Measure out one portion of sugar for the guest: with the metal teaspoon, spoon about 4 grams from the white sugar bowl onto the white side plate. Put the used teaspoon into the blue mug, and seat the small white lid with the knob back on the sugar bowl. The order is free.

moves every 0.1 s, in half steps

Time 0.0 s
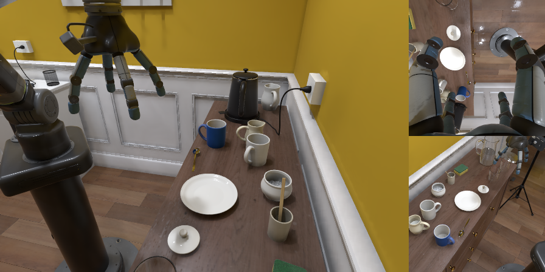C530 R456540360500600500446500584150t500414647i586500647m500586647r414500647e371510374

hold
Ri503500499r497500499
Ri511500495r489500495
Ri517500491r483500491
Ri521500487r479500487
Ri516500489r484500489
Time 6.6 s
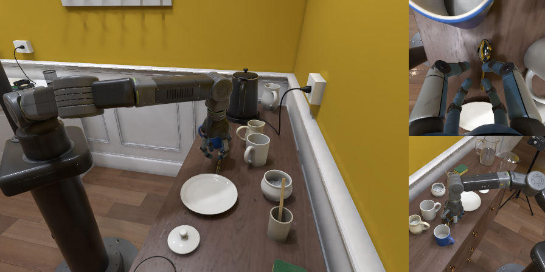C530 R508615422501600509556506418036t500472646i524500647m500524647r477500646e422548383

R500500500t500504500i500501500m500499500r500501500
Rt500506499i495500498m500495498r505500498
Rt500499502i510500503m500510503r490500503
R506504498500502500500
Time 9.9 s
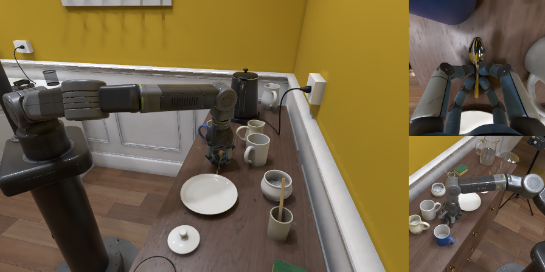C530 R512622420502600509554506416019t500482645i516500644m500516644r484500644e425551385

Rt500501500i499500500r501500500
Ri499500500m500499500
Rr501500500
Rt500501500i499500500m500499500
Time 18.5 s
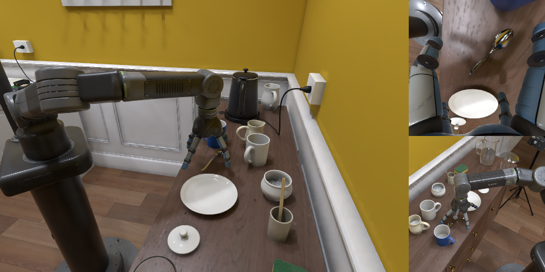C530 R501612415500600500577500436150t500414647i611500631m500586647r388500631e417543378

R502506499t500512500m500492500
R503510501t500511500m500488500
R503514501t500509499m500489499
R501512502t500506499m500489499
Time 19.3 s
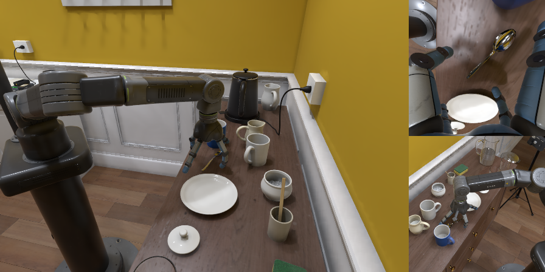C530 R501617415500600500577500436106t500435647i615500629m500557646r385500629e418545378

R500514500t500508500m500488500
R498516501t500508500m500488500
R499514503t500508500m500488496
R501514502t500508500m500488492
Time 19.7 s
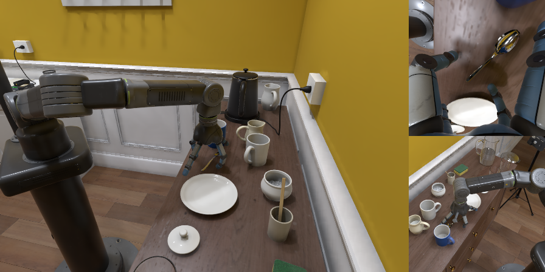C530 R501619415500600500577500436081t500445647i615500629m500543644r385500629e418546378

R501514502t500508500m500488488
R500516500t500511498m500488490
R500518500t500512494m500489494
R502520499t500512491m500489498
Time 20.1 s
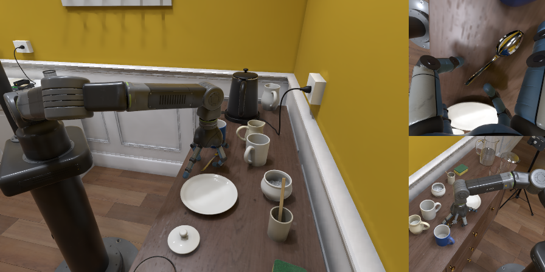C530 R501622416500600500577500436053t500459643i615500629m500528633r385500629e419547378

R500522500t500511489m500494499
R499520498t500512492m500494500
R499514498t500509495m500495499
Rt500507499m500496500
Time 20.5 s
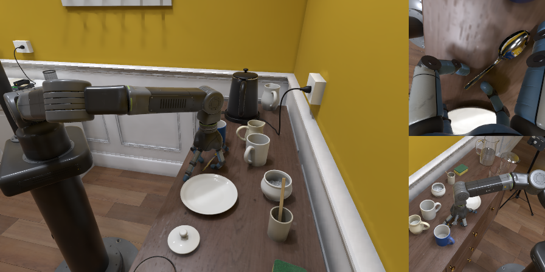C530 R501625415500600500577500436032t500473632i615500629m500521633r385500629e419549377

Rt500504500
Rt500504500
R500502500t500506500
Rt500504498i499500501m500495497r501500501
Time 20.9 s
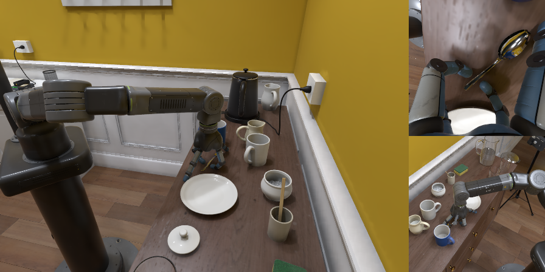C530 R501625415500600500577500436024t500479632i615500629m500519632r385500629e419549377

Rt500507496i495500504m500488493r506500505
Rt500508495i494500505m500485491
Rt500506497i494500505m500490495r506500505
Rt500503499i494500505m500496499r506500505
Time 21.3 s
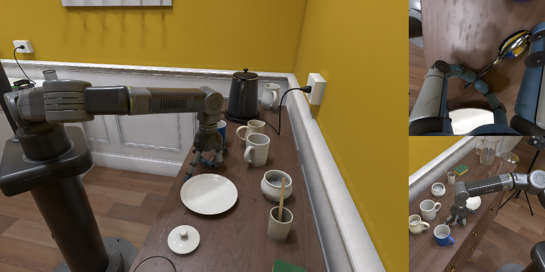C530 R501626415500600500577500436003t500487628i610500633m500506625r390500633e419549377

Rt500501501i494500505m500499502r506500505
R500502500t500501501i494500505r506500505
Rt500501501i493500505r506500505
R500502500i492500505m500500502r507500505
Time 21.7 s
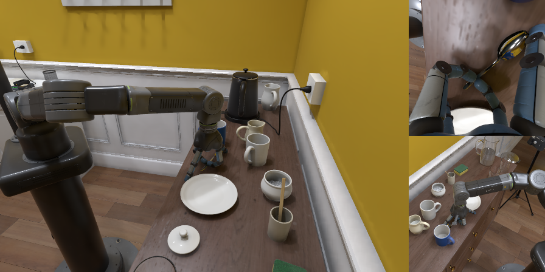C530 R501625415500600500577500436002t500488629i608500635m500505627r391500635e419549377

R500498500t500502500i493500505m500499501r508500506
R500492500
R498486501i493500504m500498500
R498478501t500502501i494500504m500498500
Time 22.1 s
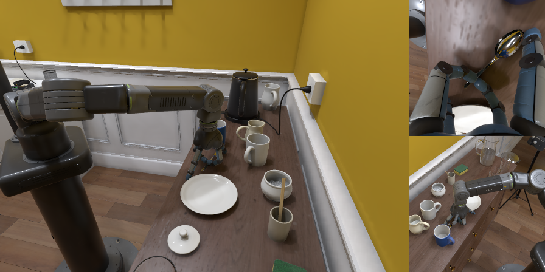C530 R501623415500600500577500436000t500489629i600500640m500504628r398500639e419548377

R500466500i495500503
R502458499t500502500i494500503m500498499
R502468499t500499503i516500488m500503504r487500489
Rt500502502m500500504
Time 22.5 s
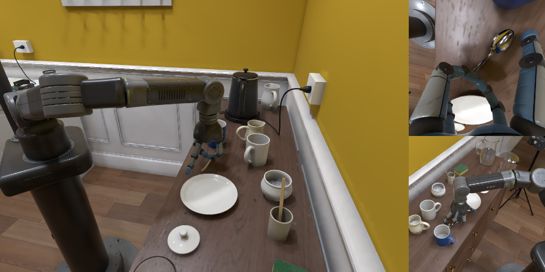C530 R501617415500600500577500436000t500490632i605500637m500505630r395500637e418546378

Rt500503502
Rt500504500
Rt500503500m501500500
Rt500501499m500498499r496500497
R497502499500498500500t500498499m500501499
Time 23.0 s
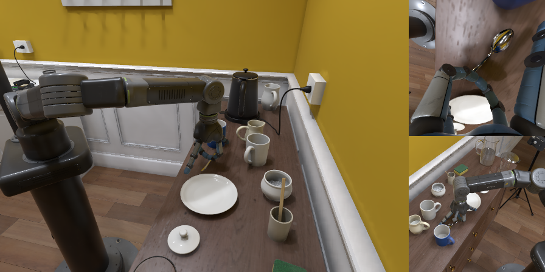C530 R501617415500600500577500436000t500493633i615500629m500506633r390500633e418546378

R497506497500496500500t500493499m500507499r496500496
R497514497t500491500m500511500r497500497
R497520499m500511500
R498524501t500496500e503502501
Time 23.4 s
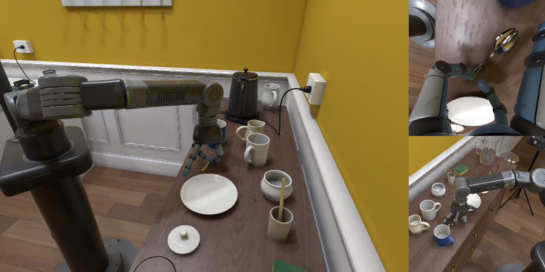C530 R501619415500600500578500437015t500484633i615500629m500515632r386500630e418547377

R500526500
R503524501
R500522500
R500518500
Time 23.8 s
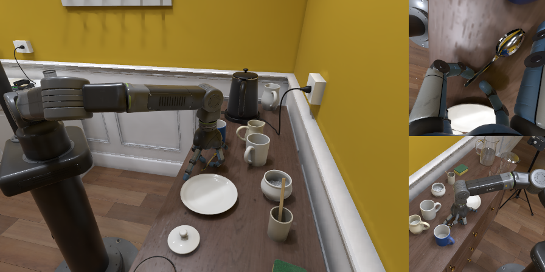C530 R501624415500600500578500437020t500482632i615500629m500518632r386500629e418548377

R500514500
hold
R500504500
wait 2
Rt500505500m500496500
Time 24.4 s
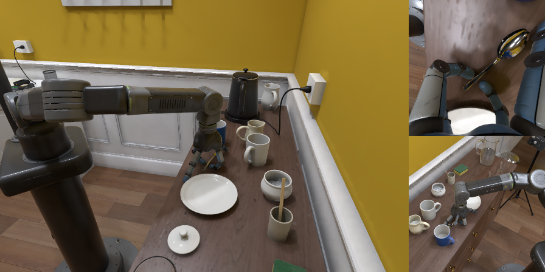C530 R501626415500600500578500437019t500483632i615500629m500518632r386500629e419549377

hold
Rm500496501
Rt500504501m500496501
Rt500504501m500496501
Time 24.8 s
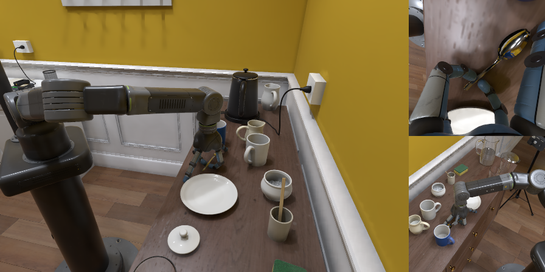C530 R501626415500600500578500437009t500488632i615500629m500513632r386500629e418549377

Rt500504500m500495500
Rt500505500m500495500
Rt500501499m500498499
R500498500t500502497i497500502m500496496r505500504
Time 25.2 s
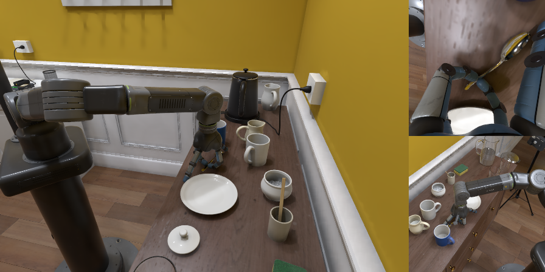C530 R501625415500600500578500437004t500491633i615500629m500511633r386500629e418549377

R501492502t500502497i494500505m500495496r506500505
R501484502t500504498i494500505r506500505
R501480502i494500505r506500505
R500478500i494500505r506500505
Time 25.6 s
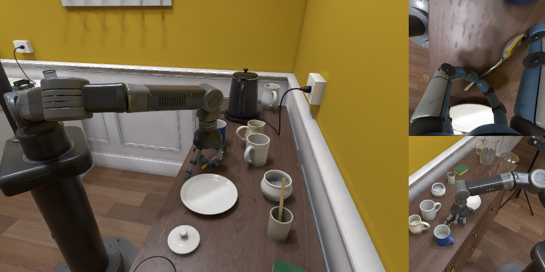C530 R501623415500600500578500437002t500493632i607500635m500510632r393500635e418548377

R498478501i493500505m500495497r507500505
R499480503i495500503r506500504
hold
Ri497500502r504500502
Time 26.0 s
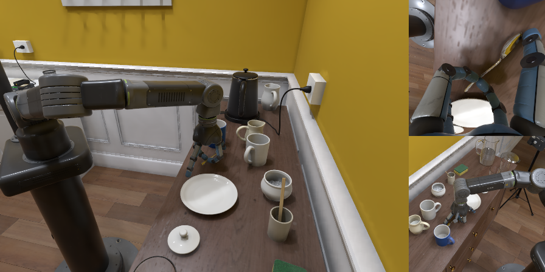C530 R501620415500600500578500437001t500493632i601500639m500510632r399500640e418546377

Ri495500503r504500502
hold
Rt500502499i498500501m501495497r504500502
R494498501498512496500i498500501
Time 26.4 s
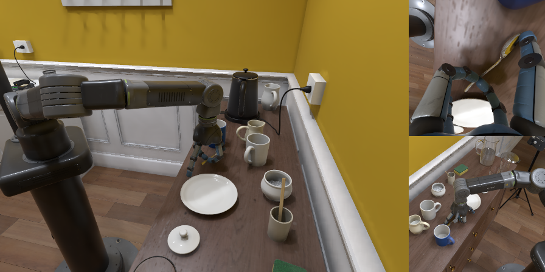C530 R501620416500600500578500437001t500493632i597500642m500510632r404500642e418546377

R483496505497532493500
R471494508494552487500
R468494512494560485500
R465496511494564485500e471450497
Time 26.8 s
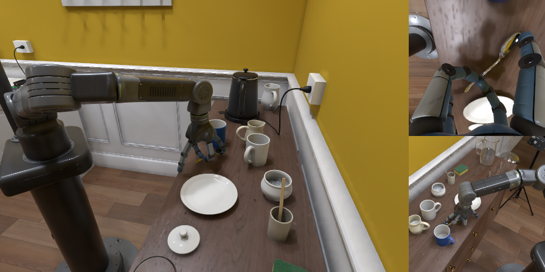C530 R496619417507600495554492416001t500493632i596500642m500510632r405500643e414541375

R465500511492562486500i498500501e475450508
R464502511491562489500e480450515
R464502511491562489500
R465502511489564490500
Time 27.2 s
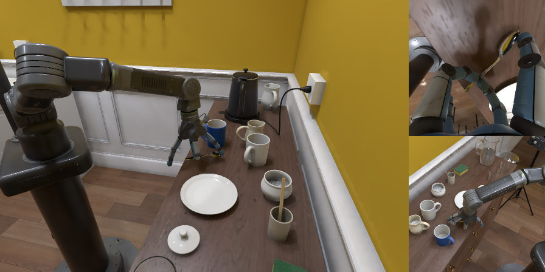C530 R490619419512598486517484403001t500493632i595500643m500510632r405500643e410532378

R467502510487564490500
R471504508486564493500
R472506506485562496500
R475508507485562496500
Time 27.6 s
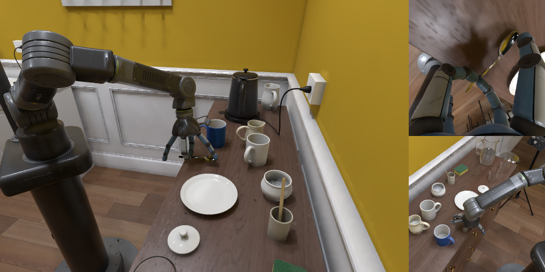C530 R484620420508596473477475406001t500493632i594500643m500510632r405500643e411527384

R477508508483562496500
R479512507484558498500
R479516507487548499500
R482518503491534499500e517504523
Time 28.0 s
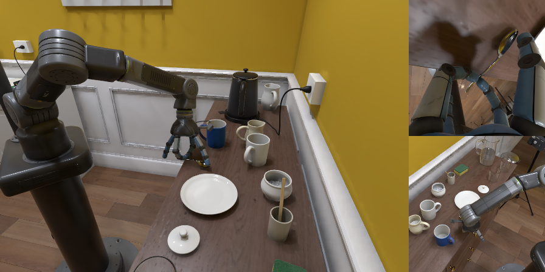C530 R480622420498593463446468422001t500493632i594500643m500510632r405500643e415527390

R489520500e510504513
R496516500
R500510500
hold
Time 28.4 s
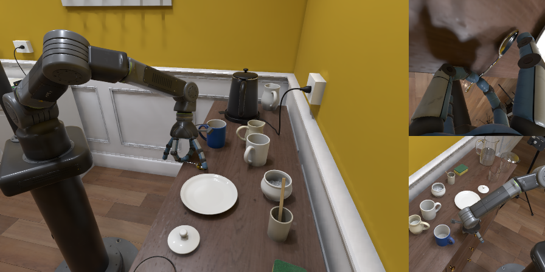C530 R479624420496593462442467425001t500494631i594500643m500510633r405500643e417528392

Rt500501500m500494496
hold
hold
R500506500i504500498m500493495r496500498
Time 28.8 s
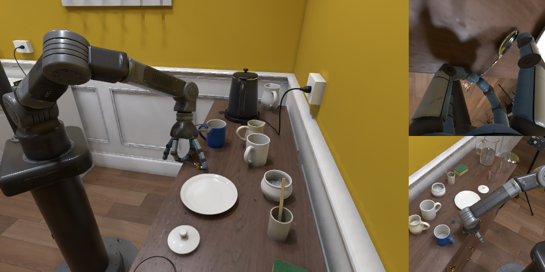C530 R479624420496593462442467425000t500494631i595500643m500510633r405500643e417528392

R500510500i505500497m500495496
Ri501500499m500498499r499500499
Rt500499501i497500501m500501500r503500501
R497508499t500497501m500501500
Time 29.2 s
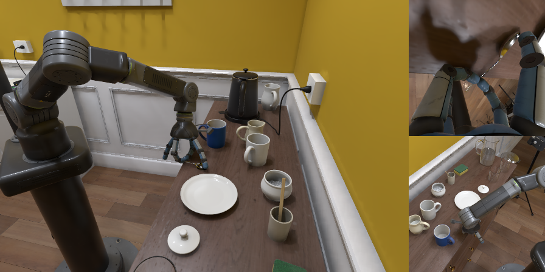C530 R479625421497593463442468425000t500495630i595500642m500511633r405500642e417528392

Rt500496501m500502499
Rt500494502m500503500
Rt500489503i503500499m500506500r496500498
Rt500483504i511500493m500507500r488500493
